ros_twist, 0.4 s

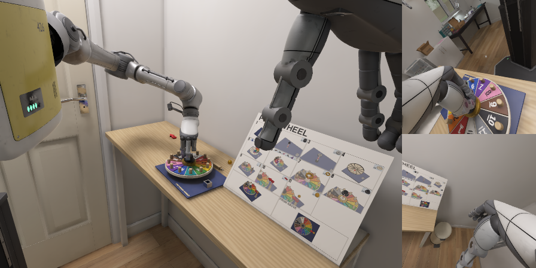R 513 -332 439, 0 0 -100, 100 0 0, 104, tips 9 -10 133, 25 112 135, 7 113 135, -11 113 131. L 457 327 81, 0 0 -100, 12 99 0, 4, tips 17 -41 133, 24 -50 134, 6 -71 133, -11 -44 66. Base. Camera 359 -525 519, 17 91 -38, 99 -16 5

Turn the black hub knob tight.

right_twist: {linear: {x: 0.000, y: 0.000, z: 0.000}, angular: {x: 0.00, y: 0.00, z: 0.00}}
right_gripper: {position: 0.104}
right_thumb: {thumb_x: 0.000, thumb_y: 0.000, thumb_z: 0.000}
right_index: {index_x: 0.000, index_y: 0.000, index_z: 0.000}
right_middle: {middle_x: 0.000, middle_y: 0.000, middle_z: 0.000}
right_ring: {ring_x: 0.000, ring_y: 0.000, ring_z: 0.000}
left_twist: {linear: {x: 0.000, y: 0.001, z: -0.002}, angular: {x: 0.00, y: 0.01, z: -0.32}}
left_gripper: {position: 0.000}
left_thumb: {thumb_x: -0.004, thumb_y: 0.023, thumb_z: 0.014}
left_index: {index_x: 0.003, index_y: -0.007, index_z: 0.007}
left_middle: {middle_x: 0.001, middle_y: -0.007, middle_z: 0.003}
left_ring: {ring_x: 0.000, ring_y: -0.003, ring_z: -0.005}
cmd_vel: {linear: {x: 0.000, y: 0.000}, angular: {z: 0.000}}
